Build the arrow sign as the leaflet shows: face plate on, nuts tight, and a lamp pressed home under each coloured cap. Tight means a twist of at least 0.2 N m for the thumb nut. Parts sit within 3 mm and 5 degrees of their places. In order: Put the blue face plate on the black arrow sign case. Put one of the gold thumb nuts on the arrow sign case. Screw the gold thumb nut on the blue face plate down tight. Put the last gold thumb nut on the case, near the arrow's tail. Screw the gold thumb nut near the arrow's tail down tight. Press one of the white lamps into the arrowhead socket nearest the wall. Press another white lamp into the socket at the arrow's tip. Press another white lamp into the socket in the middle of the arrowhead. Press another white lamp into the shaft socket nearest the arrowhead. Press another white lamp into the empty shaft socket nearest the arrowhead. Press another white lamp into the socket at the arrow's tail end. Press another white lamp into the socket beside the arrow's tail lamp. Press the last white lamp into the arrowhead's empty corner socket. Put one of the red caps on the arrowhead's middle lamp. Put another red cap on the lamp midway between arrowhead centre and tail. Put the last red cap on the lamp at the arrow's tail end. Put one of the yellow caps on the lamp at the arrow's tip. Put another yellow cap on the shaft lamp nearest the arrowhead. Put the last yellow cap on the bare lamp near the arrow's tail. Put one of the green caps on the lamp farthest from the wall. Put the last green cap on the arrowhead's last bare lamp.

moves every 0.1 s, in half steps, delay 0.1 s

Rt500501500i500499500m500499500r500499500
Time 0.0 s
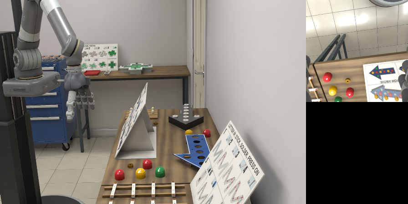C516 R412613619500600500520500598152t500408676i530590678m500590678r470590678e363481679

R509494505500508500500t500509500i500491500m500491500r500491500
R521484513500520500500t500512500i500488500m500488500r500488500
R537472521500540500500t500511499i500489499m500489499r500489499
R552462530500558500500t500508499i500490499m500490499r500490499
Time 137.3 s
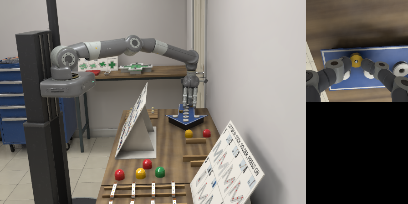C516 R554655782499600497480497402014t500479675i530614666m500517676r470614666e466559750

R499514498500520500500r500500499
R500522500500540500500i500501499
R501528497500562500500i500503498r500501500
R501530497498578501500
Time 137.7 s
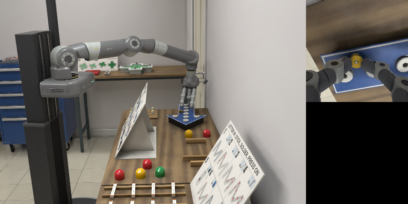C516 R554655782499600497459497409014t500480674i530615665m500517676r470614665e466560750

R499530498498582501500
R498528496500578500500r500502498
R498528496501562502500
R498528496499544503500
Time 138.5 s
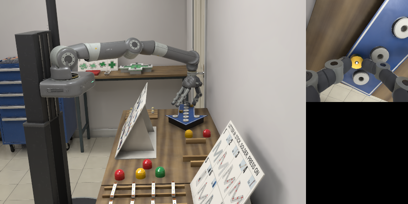C516 R554656782498600499409497458015t500479674i530617664m500518675r470614666e466563750

R498506496t500501500i500501500m500499500r500501499
R499504498t500499500m500501500r500501500
R497500499500502500500t500498500m500503500r500499501
R495482498500500500500t500497500i500500501m500504500
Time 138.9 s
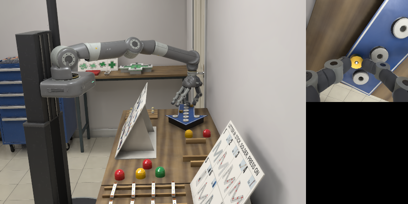C516 R554655782497600499409497458016t500478675i530617664m500518676r470615665e466562750

R491464500500494500500i500501500
R474460500500478500500t500497500i500501499m500503501r500502499
R454472500498462501500t500497501i500504497m500503502r500506495e462420534
R442480501498454501500t500497501i500506495m500504502r500507494
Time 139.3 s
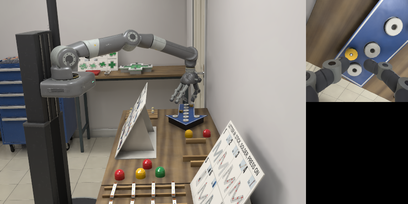C516 R550649782497600499415497448024t500475675i530618663m500522676r470616665e463552753

R430488500498442501500t500497501i500505495r500505495
R419494498498430501500i500503497m500503501r500505496
R412498499499424503500i500502498r500505496
R413498501499420503500i500503497r500508493
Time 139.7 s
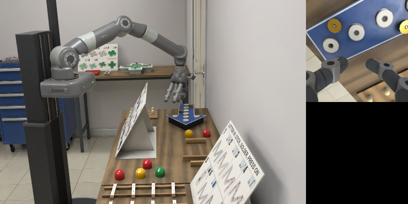C516 R534647782499600497448497414030t500472676i530620661m500525678r470619662e453532758

R417500499498420501500t500499500r500505496
R415500500498422501500i500505496
R410500500496420502500i500503497
R408500499496422502500i500505496
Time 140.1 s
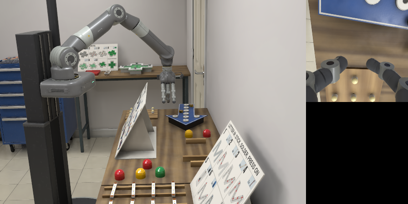C516 R517647782501600496500496400031t500472676i530621661m500526678r470624657e444516757

R408510499499432503500i500502498
R415520500499446503500
R441532499498468501500
R470538500
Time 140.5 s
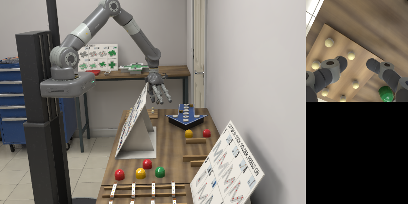C516 R496650782503600496553495415032t500471676i530624657m500526678r470624657e437506754

R490528498
R499510498501500502500
hold
hold
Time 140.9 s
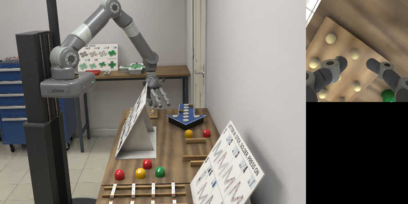C516 R494655781503600495555495417032t500471676i530625657m500526678r470624657e438508755

R497514499
R493530499
R493538499
R497538499
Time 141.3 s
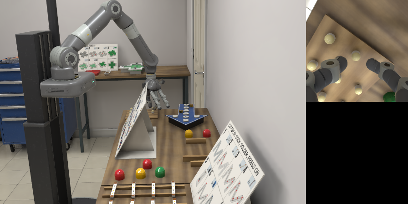C516 R493658781502600496555495417032t500471676i530625657m500526678r470624657e439510756

R499532498
R500524500
R500514500
hold
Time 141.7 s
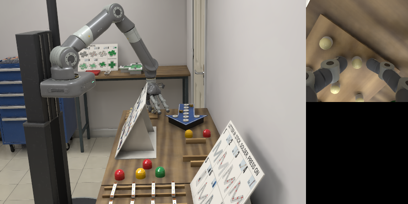C516 R492665781502600496555495417031t500472675i530625657m500526678r470624657e441514758

hold
Rt500507501m500492500
Rt500511501m500488500
hold
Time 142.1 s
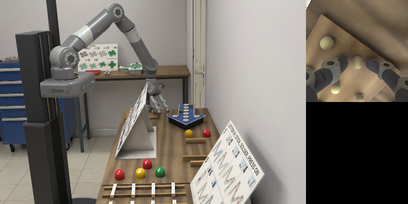C516 R492665781502600496555496416029t500472675i530625657m500525678r470624657e442514758

Rt500503499i500499501m500496499r500499500
Rt500507497i500495504m500489495r500496503
Rt500512495i500493506m500481492r500493506
Rt500515494i500492506m500479491r500492506
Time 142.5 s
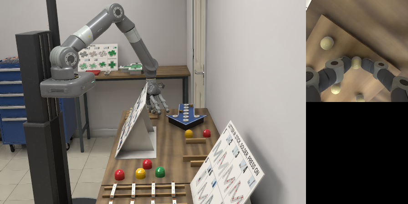C516 R492665782502600496555496416014t500479676i530622659m500516677r470622659e442514758

Ri500492506r500492506
R501492497t500514495i500492506r500492506
R501470497i500492505r500492505
R508444494i500492505r500492505
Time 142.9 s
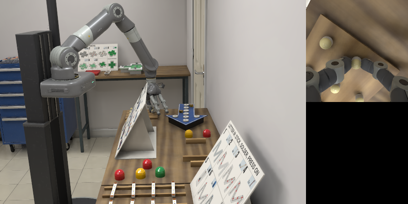C516 R493664781502600496555495416012t500480675i530612667m500515677r470612666e442514758

R519428483499502498500i500492505r500492505
R538430468500506500500i500492505r500492505
R558446453i500492505r500492505
R575464441498506501500i500492504r500492504
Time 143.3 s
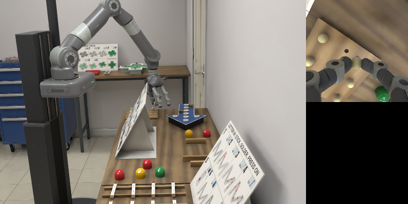C516 R499649776503600496553495415012t500480675i530603673m500515677r470602673e438506752

R584480433498508501500
R589492429500506500500
R591498428500506500500i500498501r500498501
R591500428500508500500
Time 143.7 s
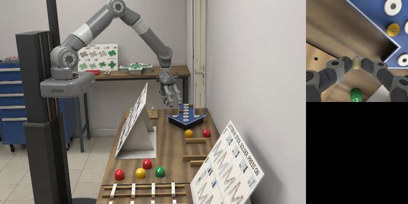C516 R517645761502600495549495413012t500480675i530596676m500515677r470596676e446507744

R591500428500508500500
R591500428502508499500
R592500425501506497500
R590502426499506498500
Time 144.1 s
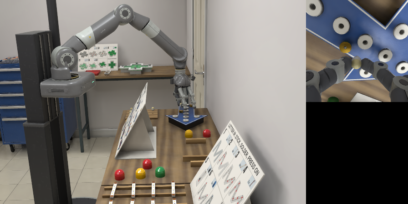C516 R538645745501600496543495410012t500480675i530595676m500515677r470595676e457516736

R584504433499506498500
R568514446
R540528467502504499500
R518526486
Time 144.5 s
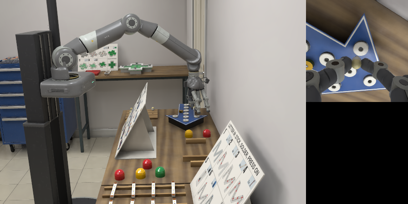C516 R554648732501600495540495409012t500480675i530595676m500515677r470595676e467528728

R507512495499500498500
R500502500
R498500501
hold
